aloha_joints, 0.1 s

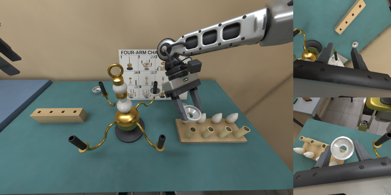R joints 114 20 -120 97 -43 105 34, 311 -146 213, -61 -36 -70, -51 86 0, 59. L joints 132 73 -96 112 -76 111 -20, 366 353 355, 20 8 -98, 84 49 21, 50. Torso joints 362. Base. Head 0 46. Camera 121 0 477, 70 0 -72, 0 -100 0
[2.298, 1.276, -1.677, 1.956, -1.335, 1.934, -0.355, 0.46, 1.993, 0.355, -2.102, 1.699, -0.749, 1.837, 0.594, 0.53, 0.362, 0.000, 0.000, 0.000, -0.001, 0.800]

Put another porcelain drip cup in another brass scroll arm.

[2.297, 1.276, -1.677, 1.956, -1.335, 1.933, -0.355, 0.46, 2.023, 0.324, -2.053, 1.741, -0.574, 1.744, 0.821, 0.44, 0.362, 0.000, 0.000, 0.000, 0.001, 0.797]
